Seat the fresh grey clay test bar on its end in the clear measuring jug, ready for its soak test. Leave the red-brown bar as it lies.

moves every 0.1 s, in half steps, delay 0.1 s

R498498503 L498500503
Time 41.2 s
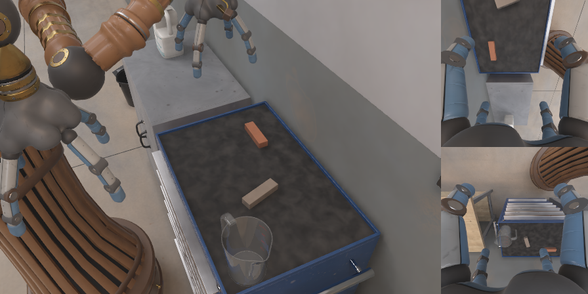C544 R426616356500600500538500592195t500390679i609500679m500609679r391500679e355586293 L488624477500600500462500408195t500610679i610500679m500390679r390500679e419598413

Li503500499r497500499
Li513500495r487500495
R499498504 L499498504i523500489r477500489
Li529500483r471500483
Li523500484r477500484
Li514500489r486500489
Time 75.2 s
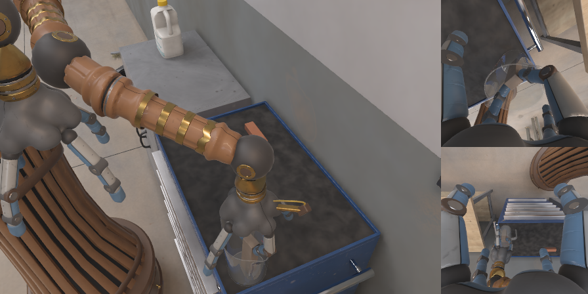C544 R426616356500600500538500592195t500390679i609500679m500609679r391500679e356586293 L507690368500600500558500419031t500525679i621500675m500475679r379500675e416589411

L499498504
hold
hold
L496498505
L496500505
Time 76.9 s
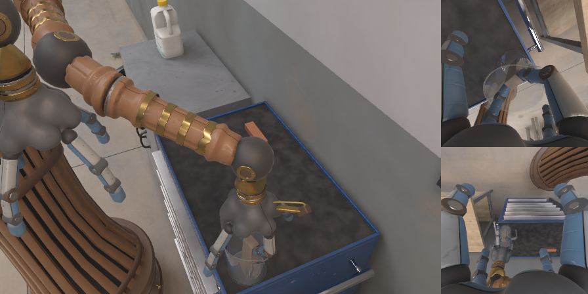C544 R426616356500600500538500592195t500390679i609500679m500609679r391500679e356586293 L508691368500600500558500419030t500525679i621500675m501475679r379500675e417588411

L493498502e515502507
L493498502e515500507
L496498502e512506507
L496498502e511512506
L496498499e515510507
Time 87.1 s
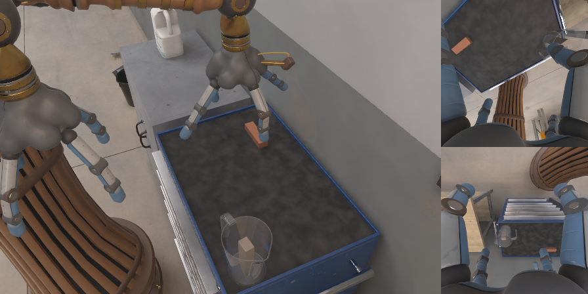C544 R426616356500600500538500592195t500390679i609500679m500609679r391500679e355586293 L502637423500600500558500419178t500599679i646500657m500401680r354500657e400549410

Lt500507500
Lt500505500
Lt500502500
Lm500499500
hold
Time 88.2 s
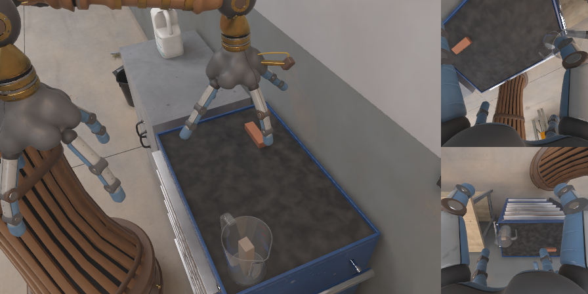C544 R426616356500600500538500592195t500390679i609500679m500609679r391500679e355586293 L502637423500600500558500419195t500610679i646500657m500390679r354500657e400549410

done
